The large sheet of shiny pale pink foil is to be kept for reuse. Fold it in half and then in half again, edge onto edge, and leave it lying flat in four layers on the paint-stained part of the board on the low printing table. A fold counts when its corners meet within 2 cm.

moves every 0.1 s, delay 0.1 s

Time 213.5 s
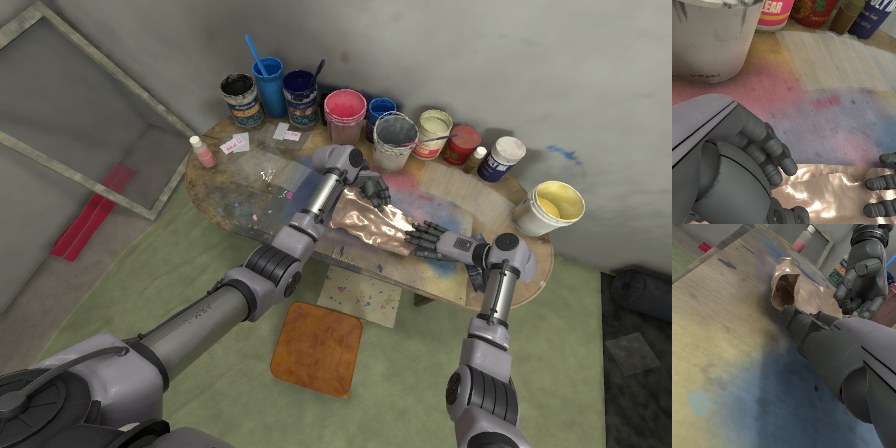C565 R569691314482597515418477552027t556604575i530643597m505649606r480645598l455624584e558635231 L532675348549561437452458423027t515474624i522433626m505432625r489460566l473462559e466626284

Rm500497503 L498504497
Rm500497503
Rm500497502
Rm500498502
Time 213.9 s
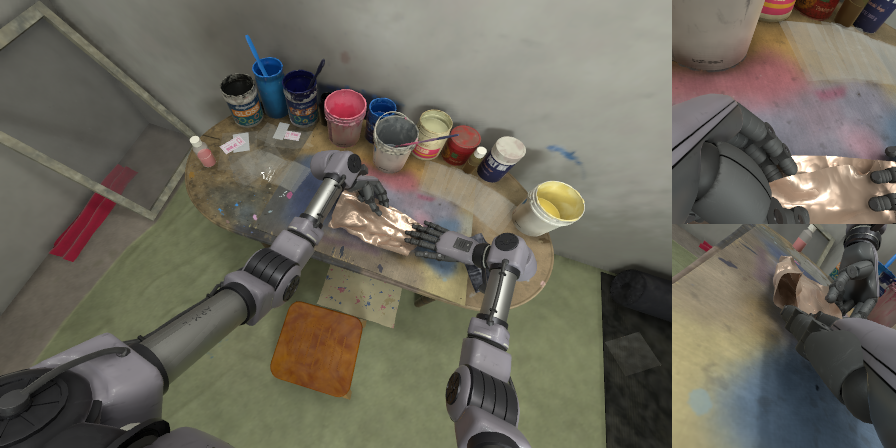C565 R569691314482597514418478552028t556604575i530643597m505651605r480645598l455624584e558635231 L531677347549561438453458422026t515474624i522433626m505433625r489460566l473462559e466628283

Rm500498502
Rm500499502
Rm500499502
Rm500499501
hold
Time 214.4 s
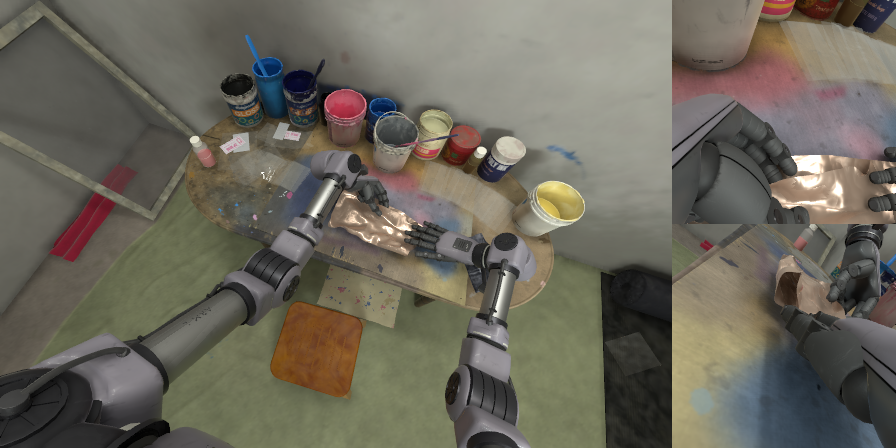C565 R569692314483598514418478552029t556604575i530643597m505652604r480645598l455624584e558635231 L531677347549561438453458422026t515474624i522433626m505433625r489460566l473462559e466628283

Lm500499501
Rm500499501
hold
Rm500499501
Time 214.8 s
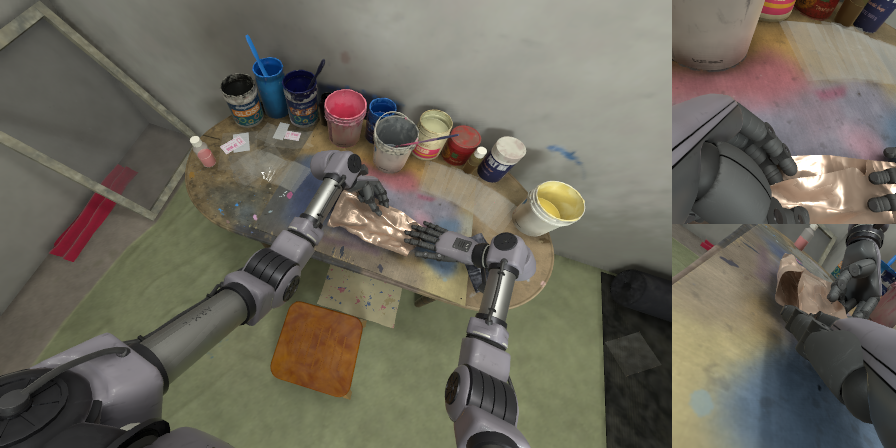C565 R569692314483598513418478552029t556604575i530643597m505653603r480645598l455624584e558635231 L531677347549561438453458422026t515474624i522433626m505433625r489460566l473462559e466628283

Rm500499501 Li500502500m500500501
L499501499t500496500i500505500m500504500
Rm500499500 L499501498i499506500m500505500
L498501497t500496500i499506500m500506500
Lt500496500i499506500m500505500
L499501499t500496500i499506500m500506500
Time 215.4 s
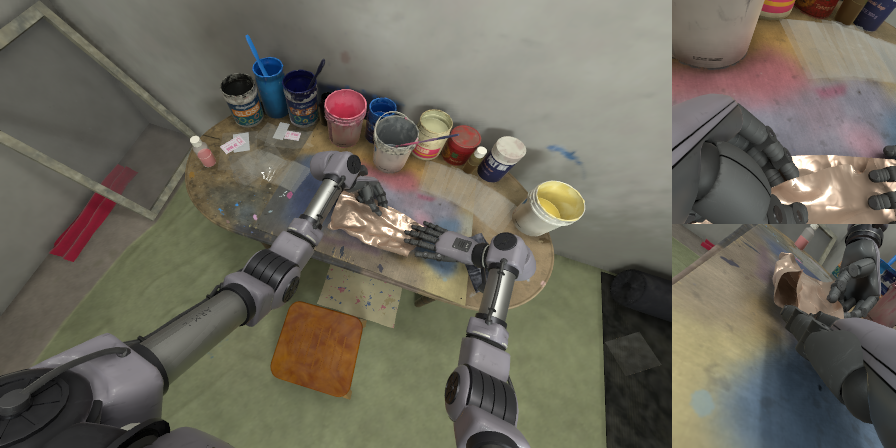C565 R569692314483598513418479552029t556604575i530643597m505652602r480645598l455624584e558635231 L531677347549561438453458422017t515470624i522438626m505438626r489460566l473462559e466628282

Lt500496500i499506499m500506499
L500500500t500496500i499507499m500506499
Rm500500501 Lt500496500i499506500m500505500
Lt500496500m500504500
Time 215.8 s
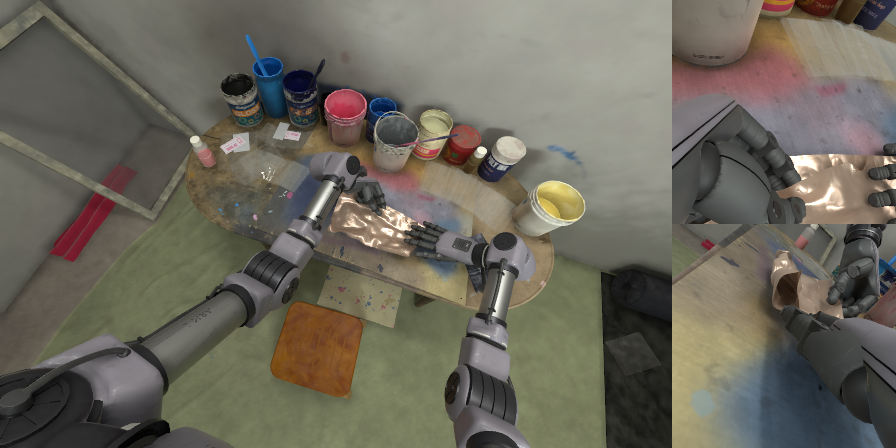C565 R569692314483598513417479552029t556604575i530643597m505652602r480645598l455624584e558635231 L531677346549561438453458422006t515466624i521446625m505445625r489460566l473462559e465629282

Lt500496500i500505499m500504500
Lt500495500m500505500
Lt500495500i500504499m500505500
Lt500494500
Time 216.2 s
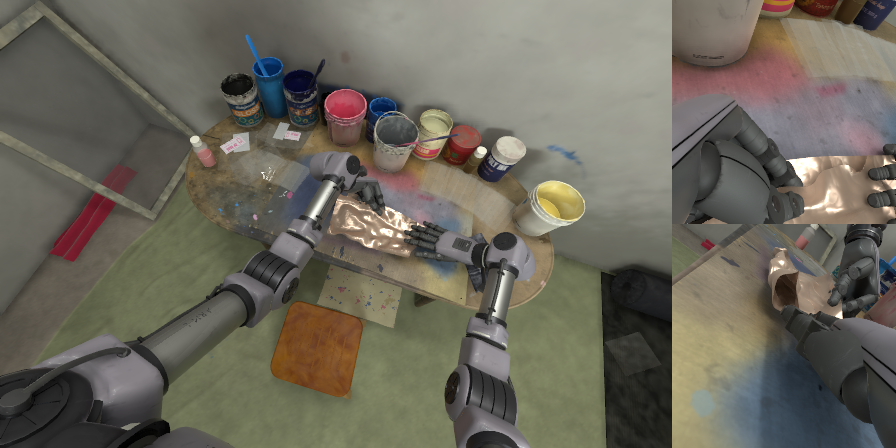C565 R569692314483598513417479552029t556604575i530643597m505653602r480645598l455624584e558635231 L531677346549561438453458422000t515463625i521450626m505450626r489460566l473462559e465629282

Lt500495499i500502499m500502499
Lt501487496i499507498m500506497r500500498l500500499
Rm499500500 Lt502479492i499511496m500510494r500500497l500500497
Lt503475490i499513495m500512493
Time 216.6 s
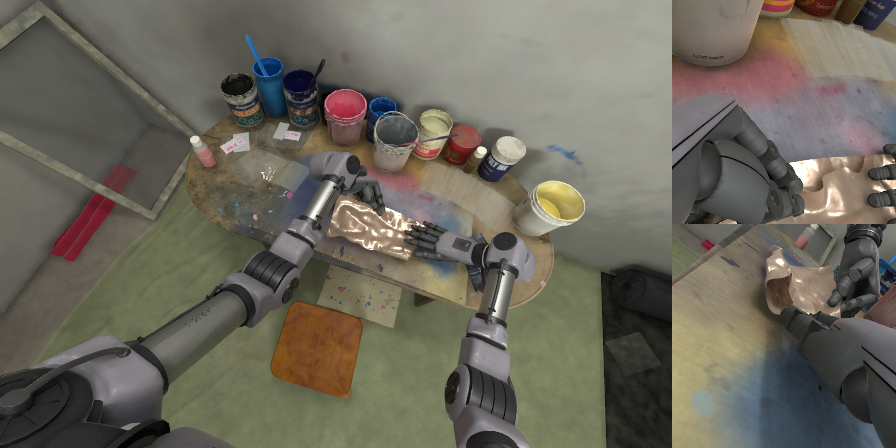C565 R569692314483598513417479552029t556604575i530643597m505653602r480645598l455624584e558635231 L531677346549561438453458422000t515463626i521450626m505451626r489460566l473462559e465629282

Lr500500497
Lr500500497l500500498
Ll500500498
Lr500500497l500500498
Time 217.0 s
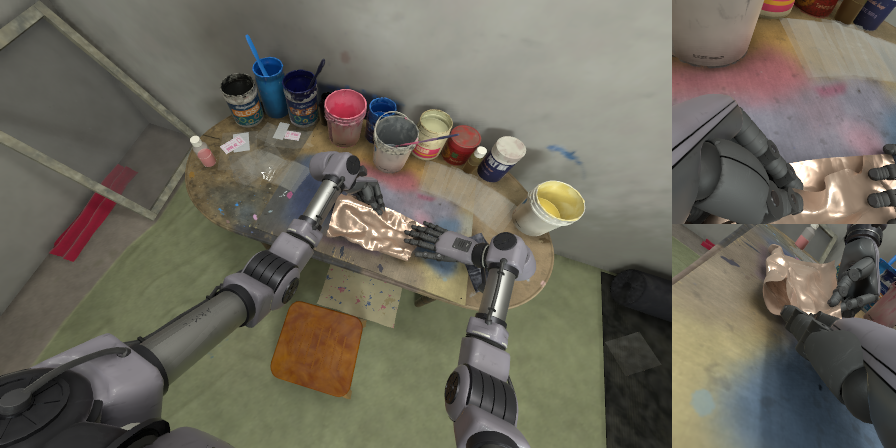C565 R569692314483598513417479552029t556604575i530643597m505653602r480645598l455624584e558635231 L531677346549561438453458422000t514462625i521450625m505451626r489460562l473462556e465629282

Ll500500498
Lr500499497l500499498
Ll500499498
Lr500499498l500499498
Lr500499498l500499498
R500499499
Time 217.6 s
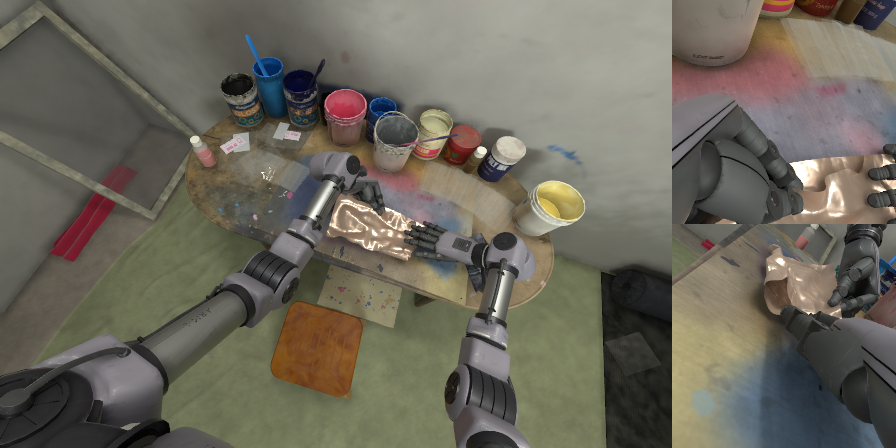C565 R569692314483598513417479552029t556604575i530643597m505653602r480645598l455624584e558635231 L531677346549561438453458422000t514462625i521450625m505451626r488459558l473461552e465629282

R505489495499500500500 L501499502500502500500r500499499l500499499
R513479489498501501500 L502497504500503500500r500498499
R522480484500500503500 L503494506500504498500
R526490480501499504500 L504492506502505496500r500499500
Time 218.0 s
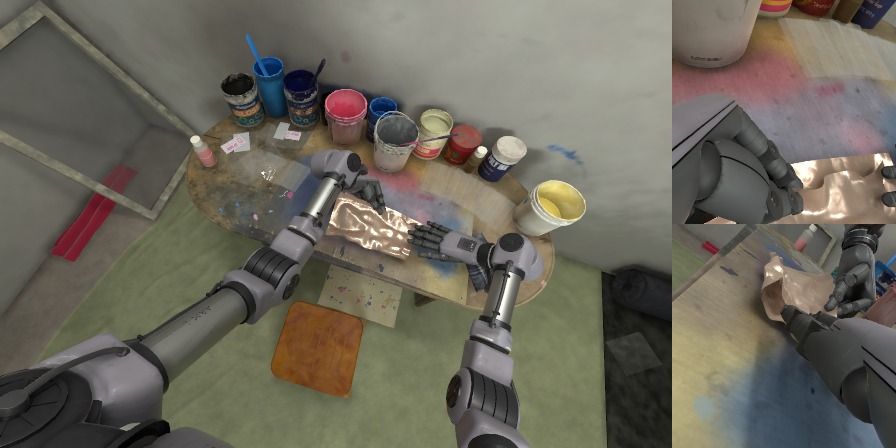C565 R572687312483598512418479553029t556604575i530643597m505653602r480645598l455624584e559636229 L531677347548561436451458423000t514462625i521450625m505451626r488458556l472460551e466627284

R526500480502499505500 L502486503504505493500
R521508483503499506500 L499480500507505490500
R513513489503498506500 L495475497509505487500
R505514495503498505500 L493471493510504486500
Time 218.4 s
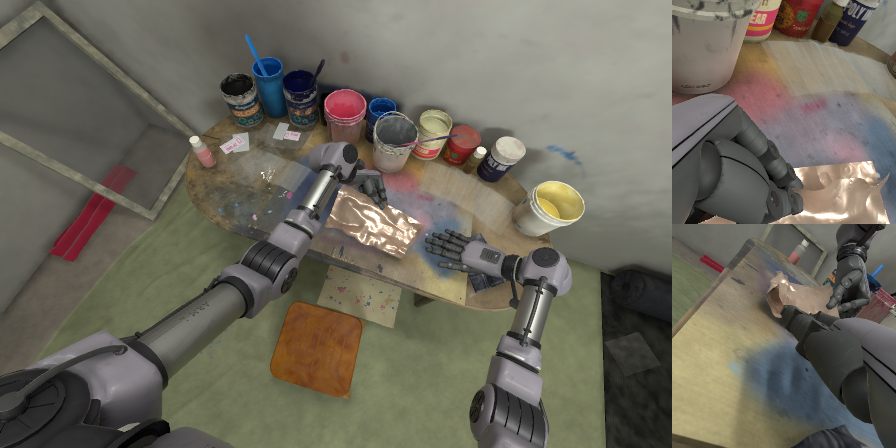C565 R582686304476596515419472551029t556604575i530643597m505653602r480645598l455624584e569635222 L532671349549560436442468425000t514462625i521451625m505451626r488457556l472460551e464626285

R501513501502498503500 L491470490510503485500
R498510503501498502500 L490474488509502486500
R498505503 L493484491506501491500
hold
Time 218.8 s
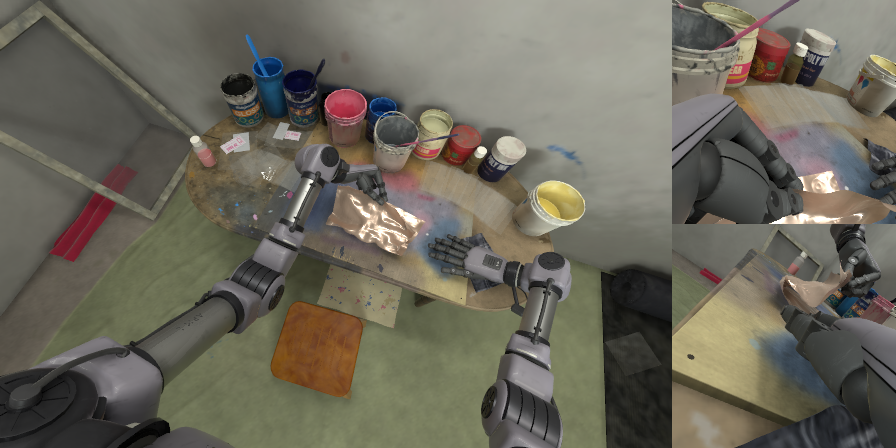C565 R583691303470594517419466548029t556604575i530643597m505653602r480645598l455624584e572632225 L529659345558558443435491425000t514462625i521451625m505451626r488457556l472460551e457635278

hold
hold
hold
hold
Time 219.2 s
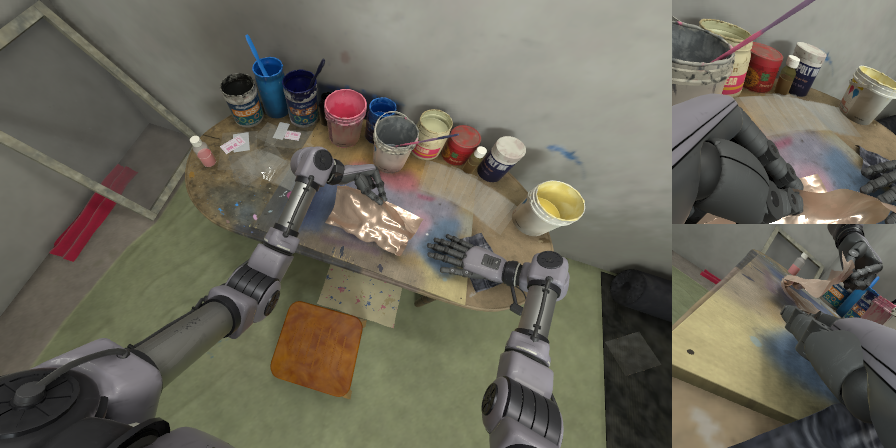C565 R582692304470594517419466547029t556604575i530643597m505653602r480645598l455624584e572632226 L528658344560557444434495425000t514462625i521451625m505451626r488457556l472460551e455636277

L500500500
L500500501
hold
hold
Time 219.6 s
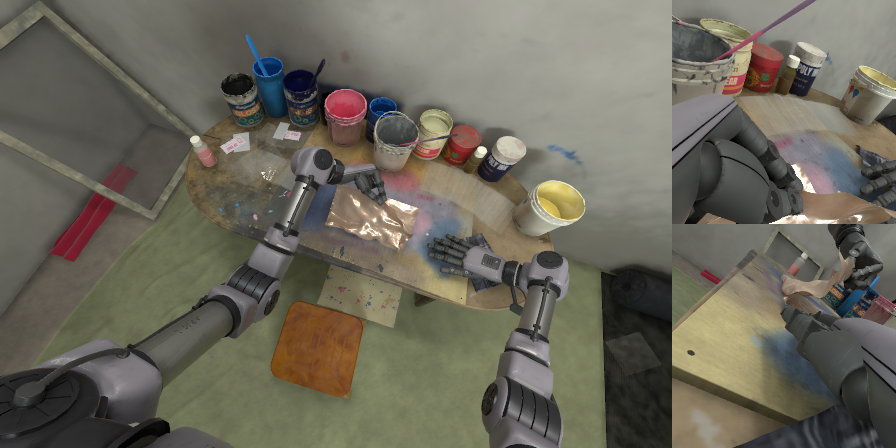C565 R582692303470594517419466547029t556604575i530643597m505653602r480645598l455624584e572632226 L528658344560557444434495425000t514462625i521451625m505451626r488457556l472460551e455636277

hold
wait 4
L502500500
L505500499 B499502501
L510500499500501500500 B498505504
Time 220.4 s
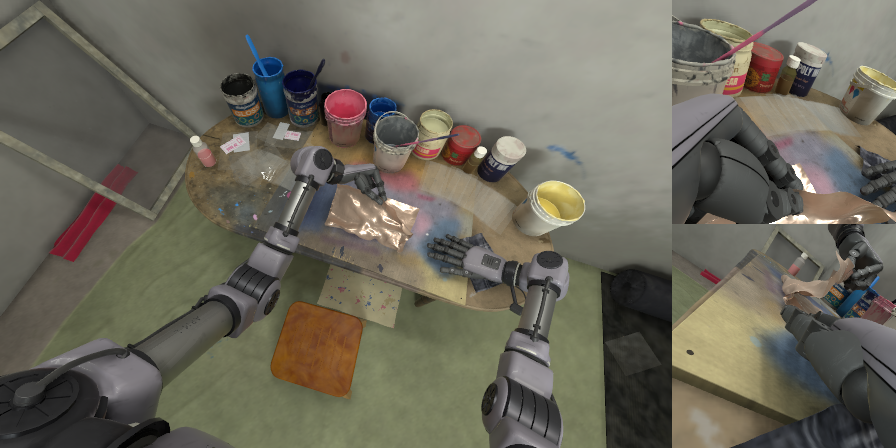C565 R582692304470594517419466547029t556604575i530643597m505653602r480645598l455624584e572632226 L528658344560557444434495425000t514462625i521451625m505451626r488457556l472460551e455636277

L514500498 B496509506
L517500498500501500500 B495511507
L520500497500502500500 B494512508
L522500496 B494513509
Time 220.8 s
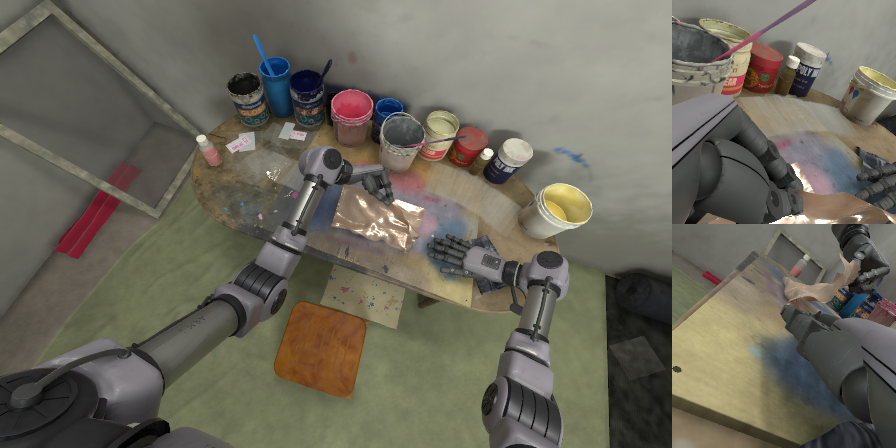C565 R582692304470594517419466547029t556604575i530643597m505653602r480645598l455624584e572632226 L534658344559557443433495426000t514462625i521451625m505451626r488457556l472460551e460634278

L523499496500501500500 B495513509
L521499496501502500500 B495512508
L517500497 B495510507
L514500498 B496508505
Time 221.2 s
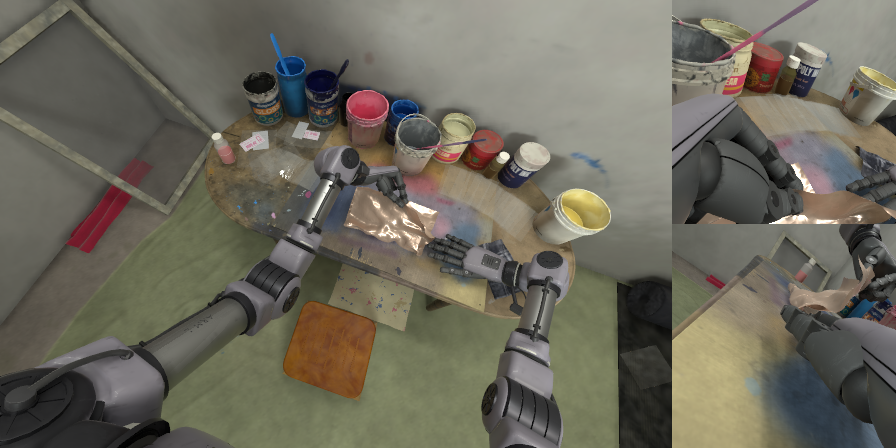C565 R582692304470594517419466547029t556604575i530643597m505653602r480645598l455624584e572632226 L543657342557557441431495428000t514462625i521451625m505451626r488457556l472460551e466631278

L509501498 B498505503
L504500499500500500500
hold
hold
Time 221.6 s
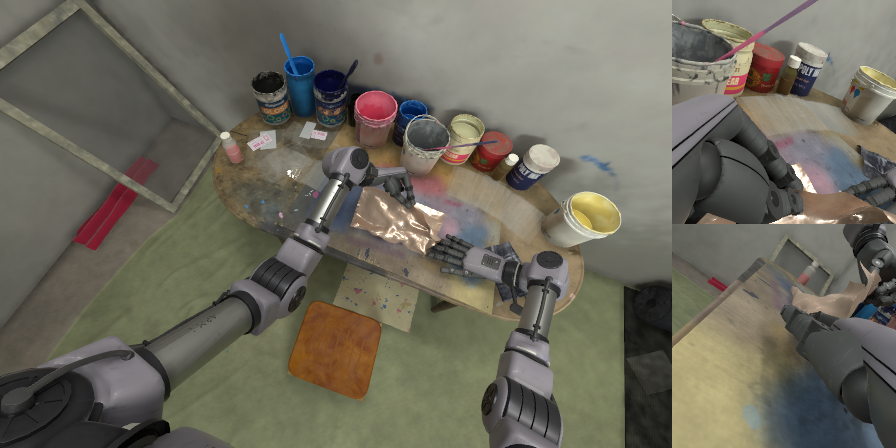C565 R582692303470594517419466547029t556604575i530643597m505653602r480645598l455624584e572632226 L547658341557557441431495428000t514462625i521451625m505451626r488457556l472460551e469629278

hold
hold
hold
hold
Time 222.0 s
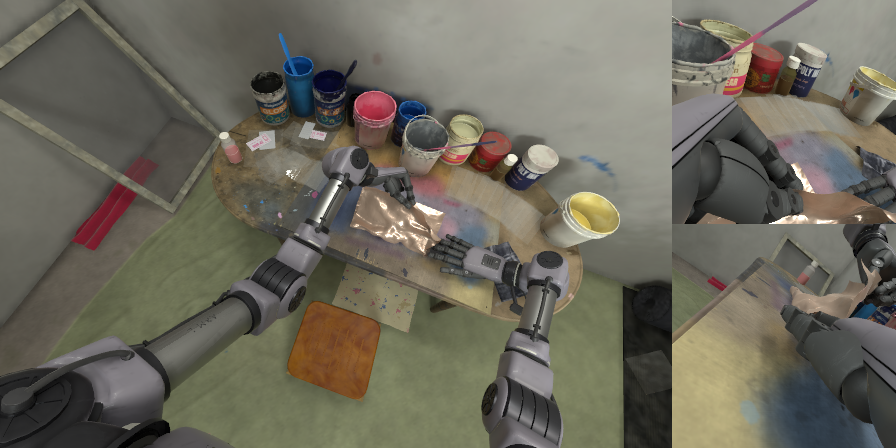C565 R582692303470594517419466547029t556604575i530643597m505653602r480645598l455624584e572632226 L547658341557557441431495428000t514462625i521451625m505451626r488457556l472460551e469629278

L501500500
hold
hold
hold
hold
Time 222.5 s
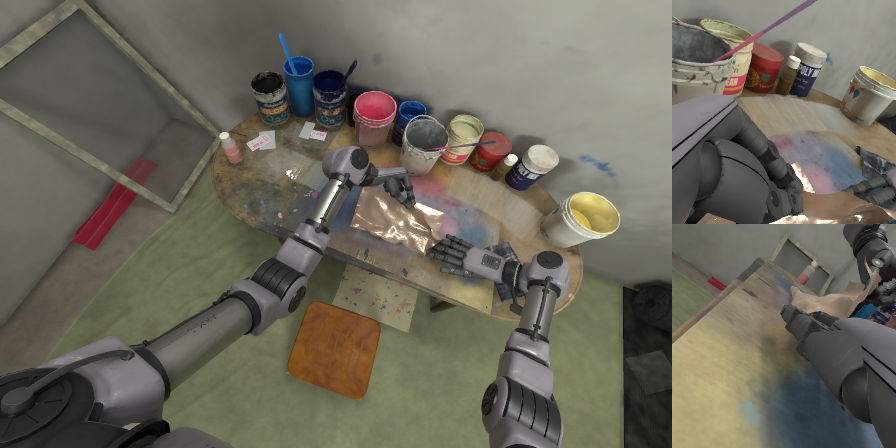C565 R582692304470594517419466547029t556604575i530643597m505653602r480645598l455624584e572632226 L547658341557557441431495428000t514462625i521451625m505451626r488457556l472460551e469629278

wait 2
R497499514500502500500 L498498498501499498500
R493498529500504500500 L496496496501498495500
R490498539500505500500 L495495495501498494500
R488498541501505500500 L494494495502498493500
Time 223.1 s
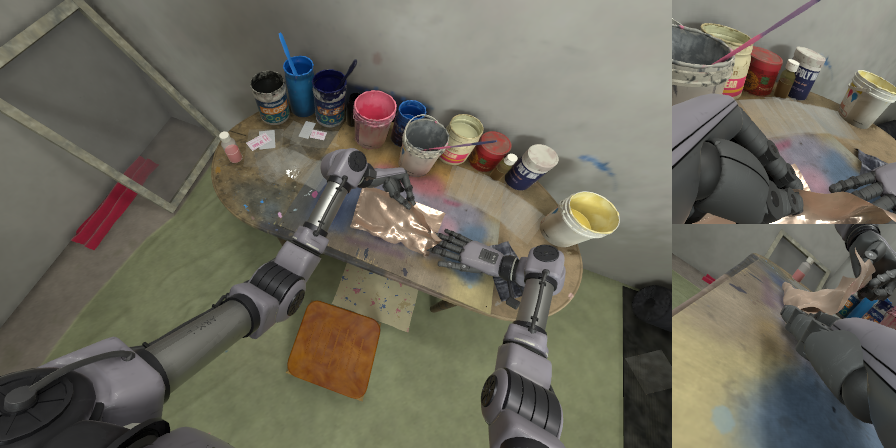C565 R581691309471594518420466550029t556604575i530643597m505653602r480645598l455624584e571629231 L547657340560556442432498427000t514462625i521451625m505451626r488457556l472460551e468631277

R480499534501504499500 L495494494502497493500
R471501524500503499500 L495494493502497494500
R464506518500503500500 L493495491502498494500
R466509515500503500500 L492496492503498494500
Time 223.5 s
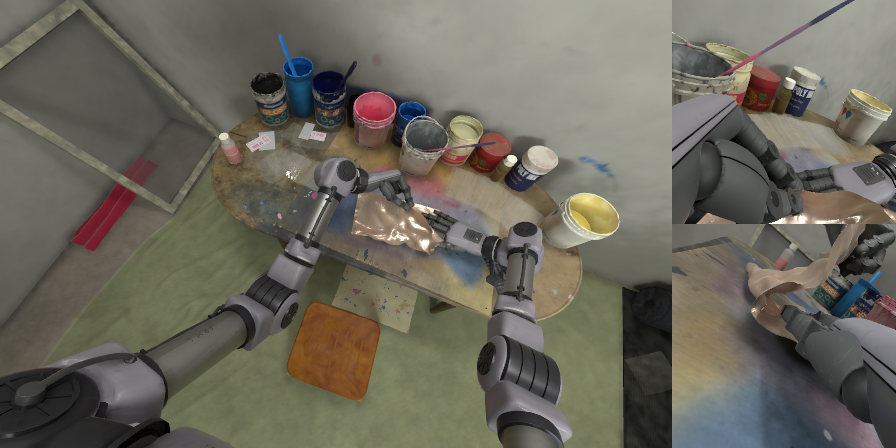C565 R573691324472594520423466554029t556604575i530643597m505653602r480645598l455624584e567621242 L545654338567552447435506424000t514462625i521451625m505451626r488457556l472460551e464637271

R478513512 L495496495503498496500
R490514506e505470523 L498496497502498497500
R499509501e508472519 L501497499501499498500
Rm500499501e504486509
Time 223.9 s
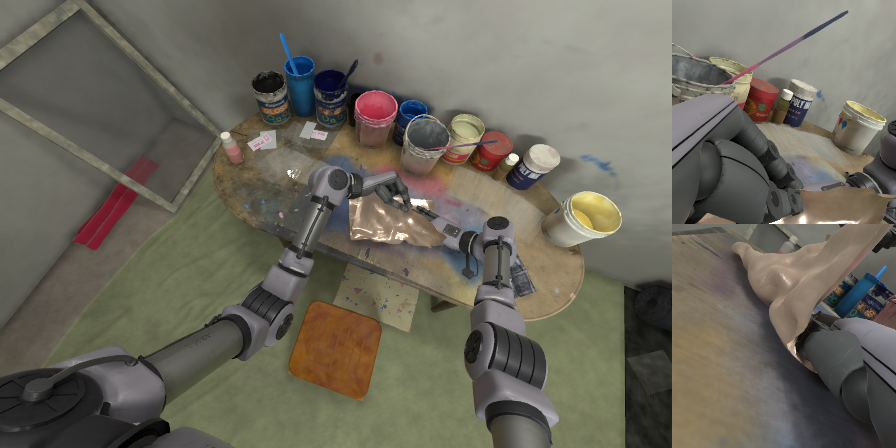C565 R563696329472594521425465556030t556604575i530643596m505654601r480645597l455624584e564616249 L543652336571550451438513423000t514462625i521451625m505451626r488457556l472460551e462640266

Rr500499501
Rm500498503
Ri500498502r500498502 L500500499
Rm500497504
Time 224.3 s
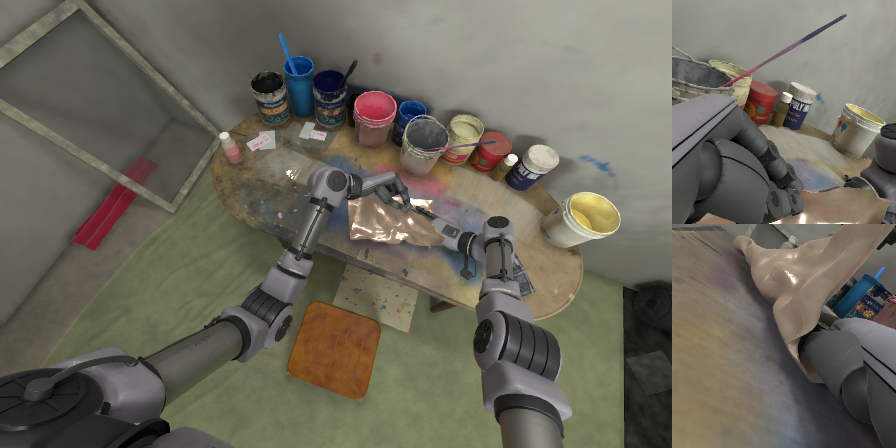C565 R563696329472594521425465556031t556604575i530644595m505655600r480646596l455624584e565612251 L543652336572550451438514423000t514462625i521451625m505451626r488457556l472460551e462640266

Ri500498503 L501500499
Rr500498502 L501500499
Ri500498503m500497504 L501500499
Ri500497503r500498502
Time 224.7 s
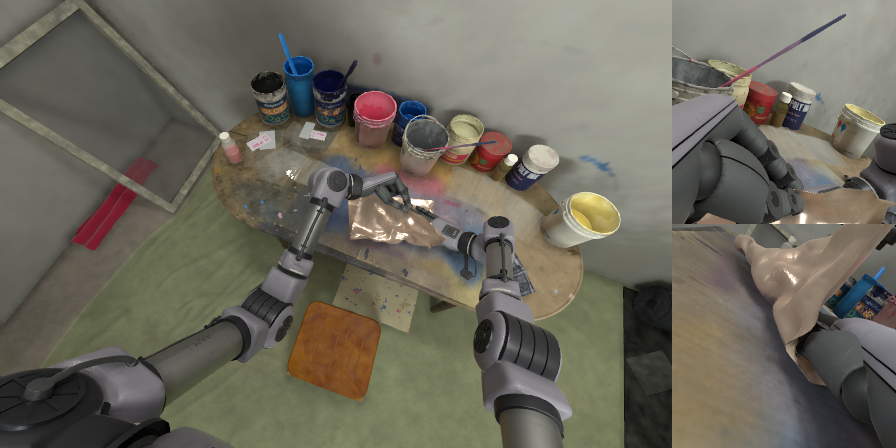C565 R563696329472593522425464556031t556604575i530644596m505655601r480645597l455624584e565612251 L543652335572549451438514423000t514462625i521451625m505451626r488457556l472460551e462640266

Rm500496504r500498503
Rm500494506r500498503
Rm500495505
Rm500497503
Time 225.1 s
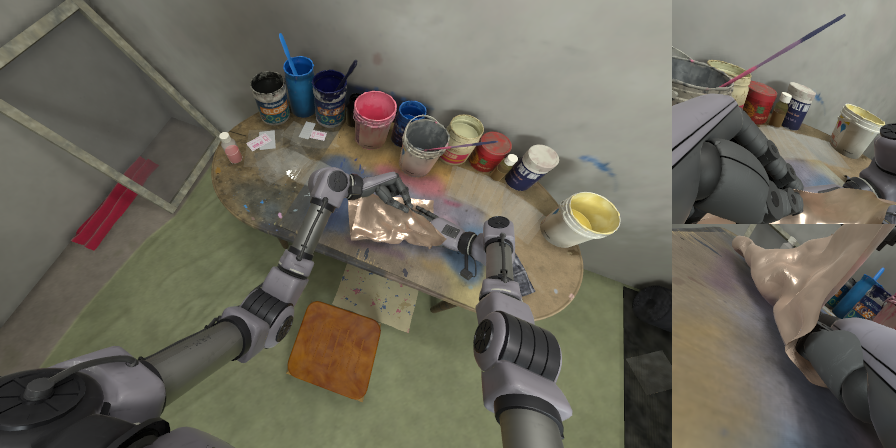C565 R563696329471593522425464556030t556604575i530643597m505654601r480645597l455624584e565612251 L543652335572549451438514423000t514462625i521451625m505451626r488457556l472460551e462640266

Rm500497503r500498502
hold
hold
Ri500497503
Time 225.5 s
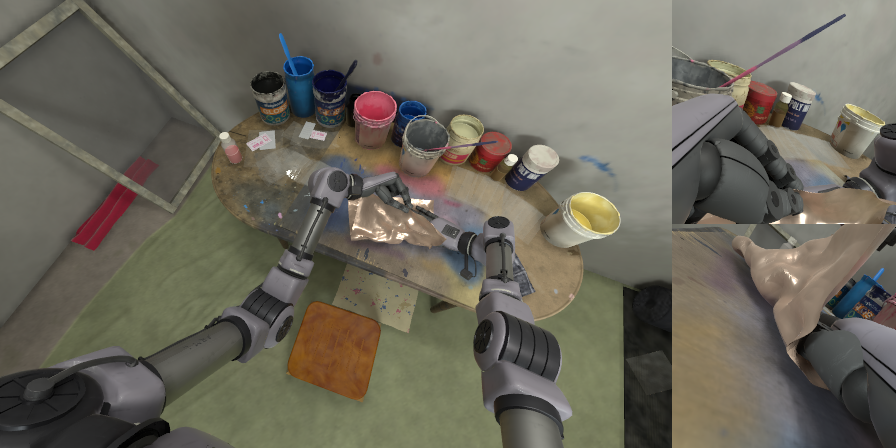C565 R563696329471593522425464556030t556604575i530643597m505654601r480645597l455624584e565612251 L543652335572549451438514423000t514462625i521451625m505451626r488457556l472460551e462640266

Rm500496504
hold
hold
Rm500496505
Rm500495505r500498502
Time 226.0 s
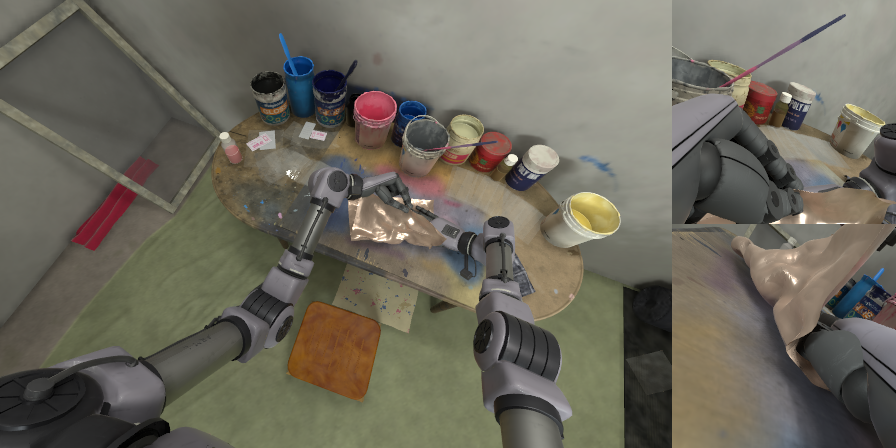C565 R563696329471593522425464556029t556604575i530643597m505653601r480645598l455624584e565612251 L543652335572549451438514423000t514462625i521451625m505451626r488457556l472460551e462640266

hold
Rm500496504
Rm500495506
Ri500498503
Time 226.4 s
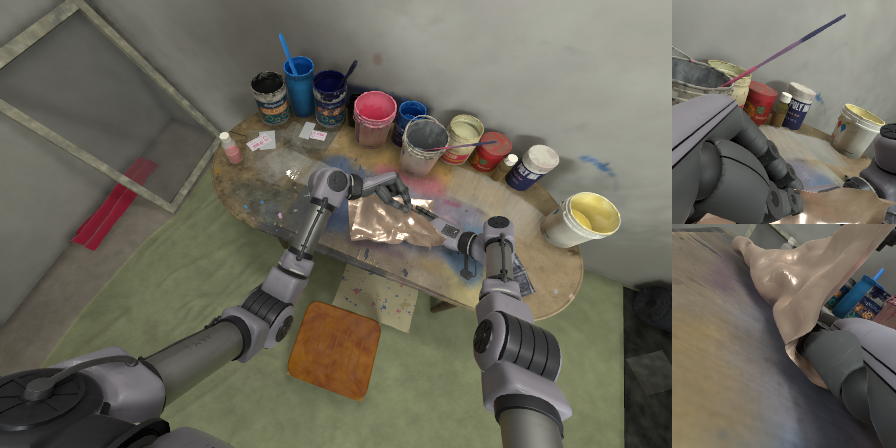C565 R563696329471593522425464556029t556604575i530643597m505653601r480644598l455624584e565612251 L543652335572549451438514423000t514462625i521451625m505451626r488457556l472460551e462640266

hold
Rm500496505
hold
Rr500498501
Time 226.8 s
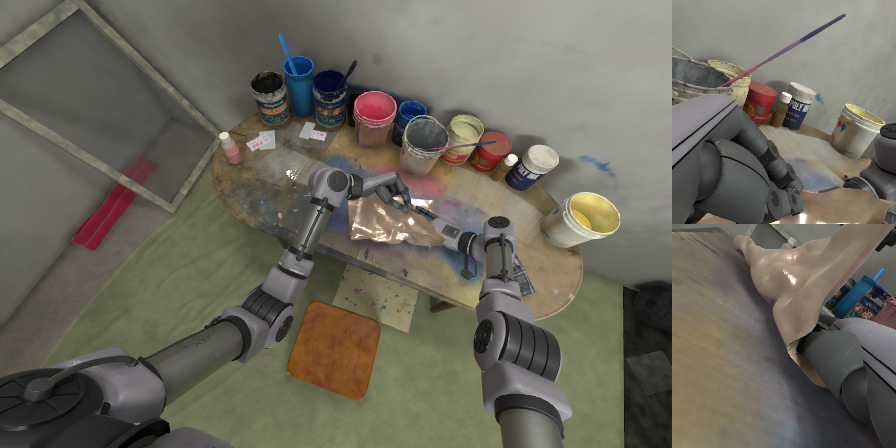C565 R563696329471593522425464556029t556604575i530643597m505654602r480644598l455624584e565612251 L543652335572549451438514423000t514462625i521451625m505451626r488457556l472460551e462640266

Rm500496504
Rm500497504
Rr500499502
Rr500498503
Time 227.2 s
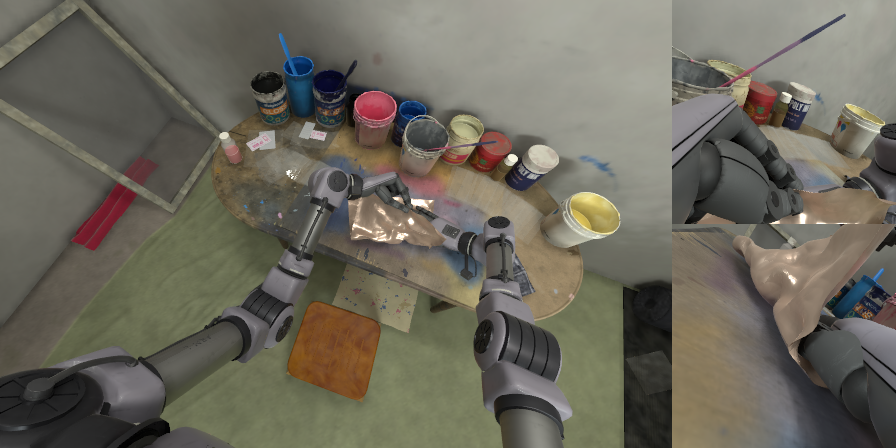C565 R563696329471593522425464556030t556604575i530643597m505654602r480644597l455624584e565613251 L543652335572549451438514423000t514462625i521451625m505451626r488457556l472460551e462640266

Rr500499502
Rm500496504
Ri500498502m500496503e498502499
Re497504498
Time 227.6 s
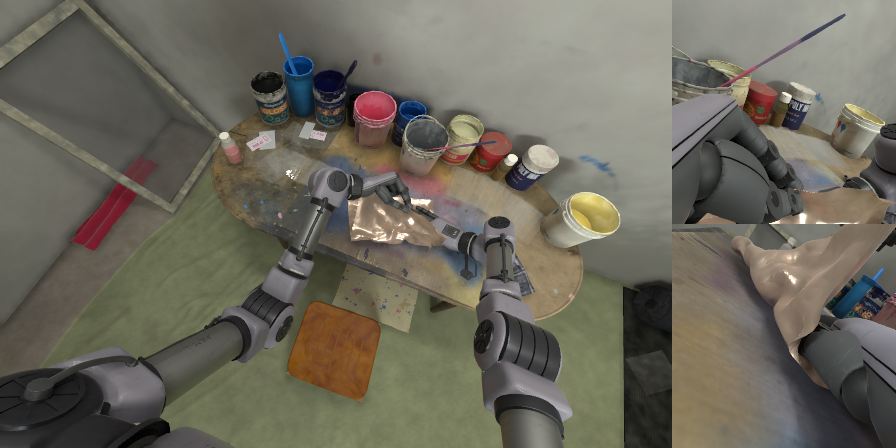C565 R563696329471593522425464556030t556604575i530643597m505654602r480644598l455624584e565613251 L543652335572549451438514423000t514462625i521451625m505451626r488457556l472460551e462640266

Rr500499501 L500500500 B499499500
Rm500495504e497504498
R500503498i500497502m500495505e498500501 L500500500 B499499501
Rm500495505e499497502
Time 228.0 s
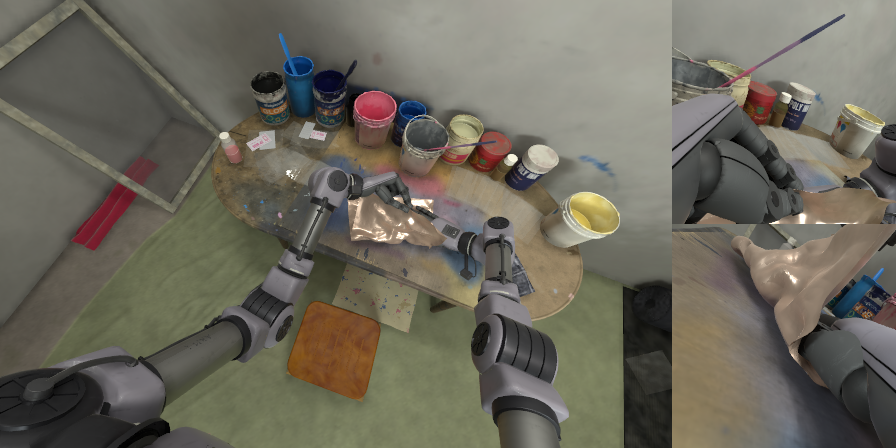C565 R563696329471593522425464556029t556604575i530643597m505653601r480645597l455624584e564614250 L543652336572549451438514423000t514462625i521451625m505451626r488457556l472460551e462640266

Rm500496504 B499499501
Rm500496505 L500500500
Ri500498503
Ri499497504 B500499500
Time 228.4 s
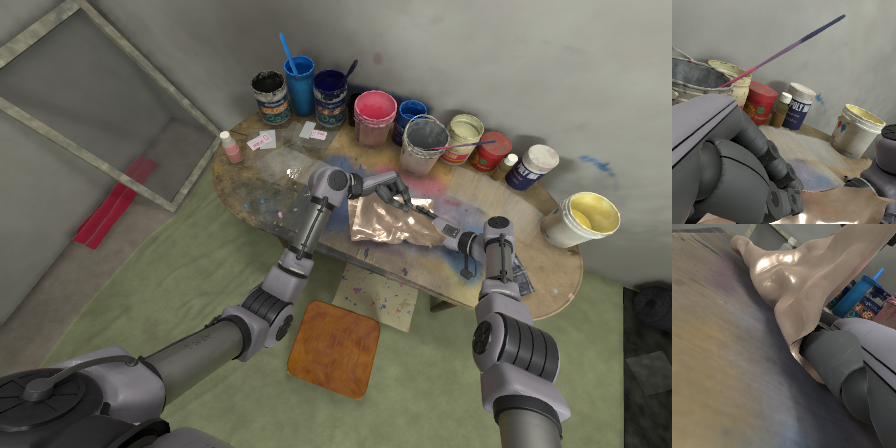C565 R563696329471593522425464556029t556604575i530642597m505653602r480644598l455624584e565613250 L543651336572549451438514423000t514462625i521451625m505451626r488457556l472460551e462640266

Ri500498504m500495506
Ri500498503
Rm500496505r500500501
hold
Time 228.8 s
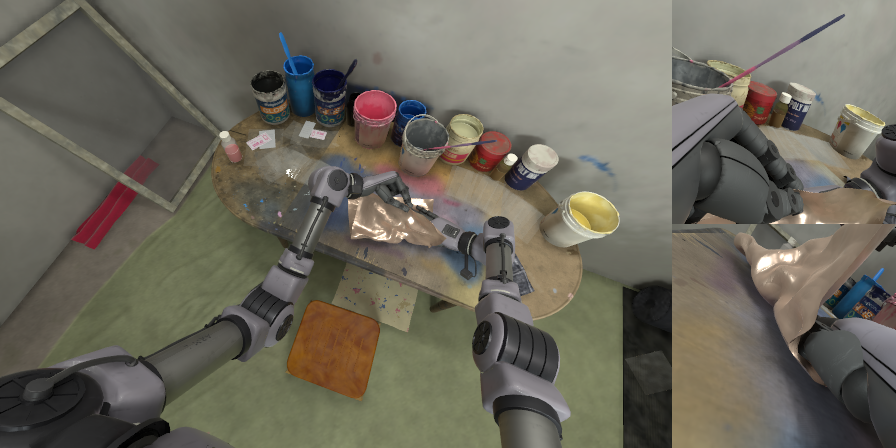C565 R563696329471593522425464556029t556604575i530643598m505653602r480644598l455624584e565613250 L543651336572549451438514423000t514462625i521451625m505451626r488457556l472460551e462640266

R499504498i500498501
Rr500500499
Ri500499500m500497503
R499504498498500498500i500499500r500500499
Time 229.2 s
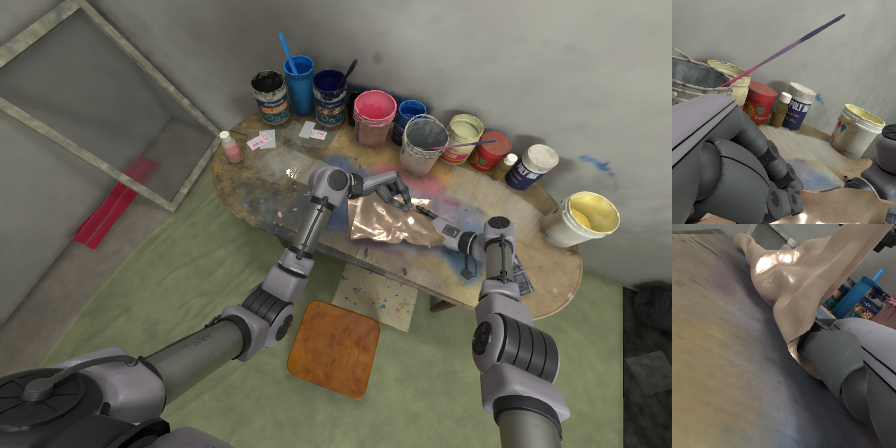C565 R563695329471593522425464556029t556604575i530642598m505653603r480644599l455624584e565613250 L543652336572549451438514423000t514462625i521451625m505451626r488457556l472460551e462640266

Ri500499500r500499500
Ri500498501r500499500
R499500499500500500500i500498500r500500499
R500501499500501500500i500499499r500500498e498509496 L498500496500500498500
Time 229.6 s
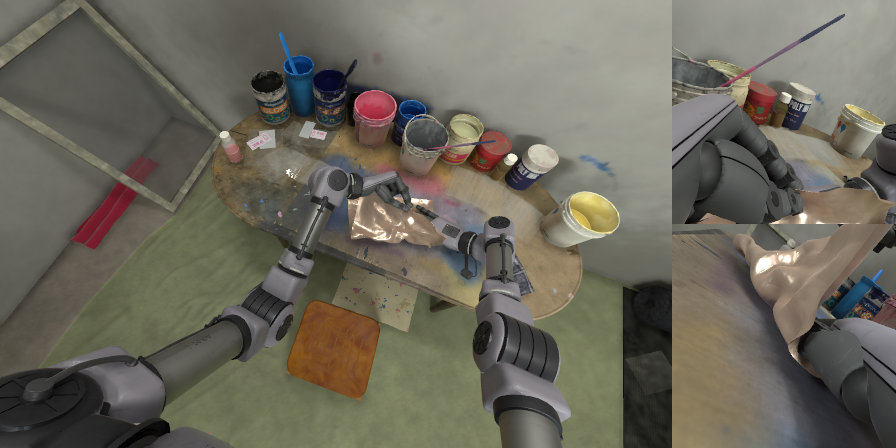C565 R563695329471593522425463556028t556604575i530642599m505652603r480643600l455624584e565613250 L543652336572549451438514423000t514462625i521451625m505451626r488457556l472460551e462640266

R501503498499502499500i500501496m500499501r500503494e490528482 L495498488500499492500
R501503495499504499500i500504495r500501497 L492497480500499486500
R500504491499506499500i500501500m499500500r500502496 L489497474500499483500
R501503491499507499500i500499502r500501499 L488496471502499482500
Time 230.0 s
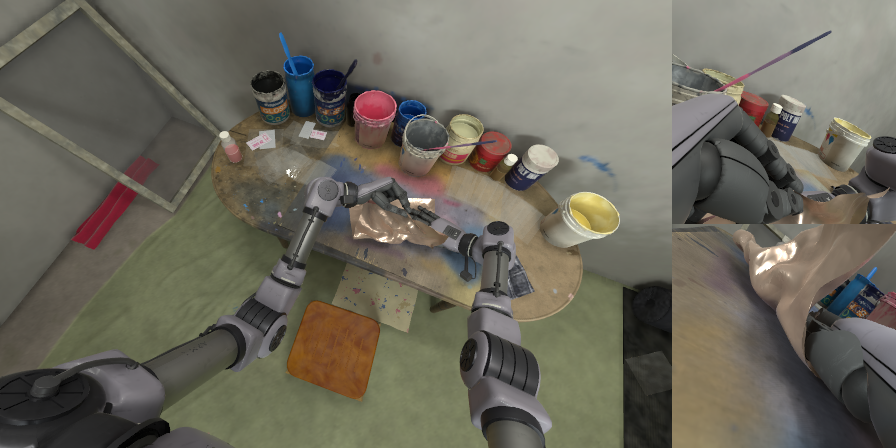C565 R563695328471593524428463558029t556604575i530643595m505652603r480643598l455624584e562622244 L541650330578540452441522422000t514462625i521451625m505451626r488457556l472460551e458643262

R502503492499507499500i500499502 L487497468507500483500
R503502491500508500500m500498502r500500501 L486498464511500485500
R503502490500509500500 L485501461513500488500
R502502489499509499500 L484506460514501489500
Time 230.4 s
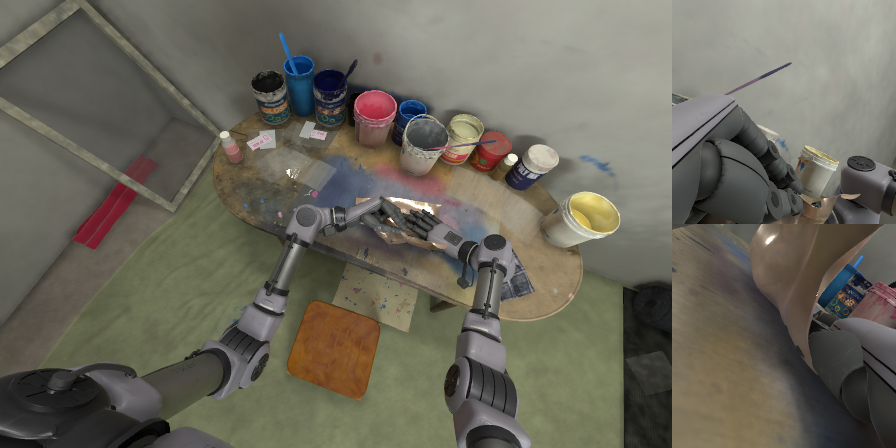C565 R564696325474593527435463566029t556604574i530643597m505653602r480645597l455624584e557633234 L536648317586527457449544426000t514462625i521452625m505451626r488457556l472460551e449649248

R501502490499509499500 L484511461515501489500
R501502492500508500500i500500501m500498503 L485515464515501489500
R501501494500507500500 L486520466514501489500
R501501494499505499500 L488525468514501489500
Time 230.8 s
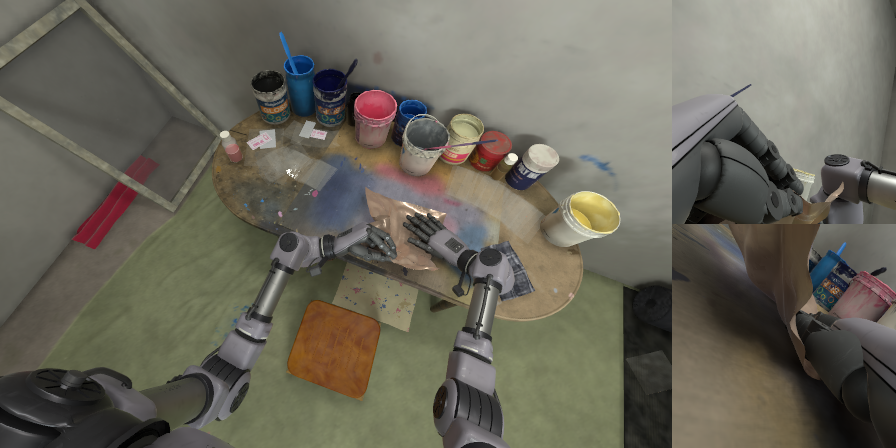C565 R565696322477593530443462573030t556604574i530644597m505654601r480645597l455624584e554640225 L529653301590523462457566438000t514462625i520452625m505451626r488457556l472460551e440652235

R501501496499504499500 L489530470514501490500
R501501497 L490530474512501491500
Ri500499500 L492526481509501492500
Rt499500499i500500499m500497503 L494520487507501495500
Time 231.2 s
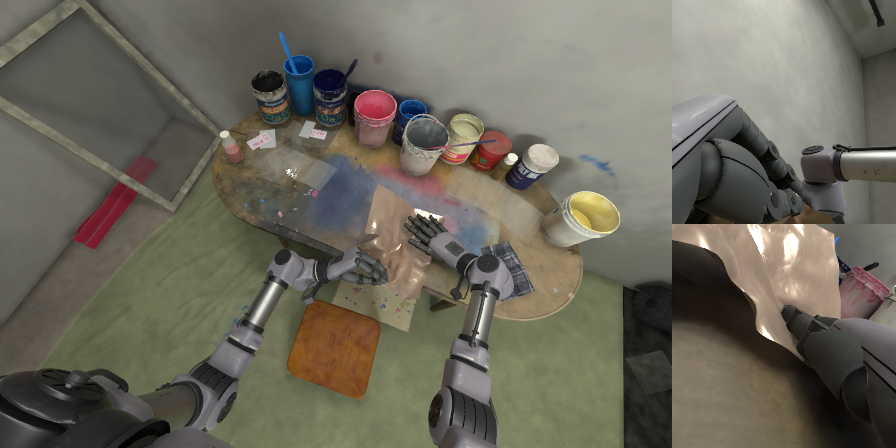C565 R565696320479593531446463575030t556604574i530644597m505654602r480645597l455624584e551642221 L525665289592517466467582452000t513462625i520452625m505451626r488457556l472460551e435652231

Ri500500499 L498510494
R500502499i500499499 L499504498501501499500
Rt501500500i500499499
Rt500500501i500499498
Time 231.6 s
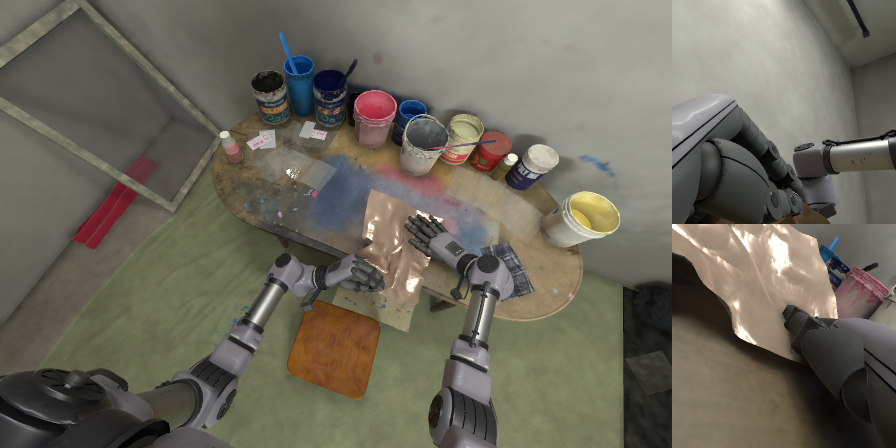C565 R565696321479593531446462575029t555604574i530643598m505653602r480645597l455624584e551642221 L524669287593515466470585456000t513462625i520452625m505451626r488457556l472460551e434652233

hold
Rt500500501i500501496
Ri500501497
Ri500502499
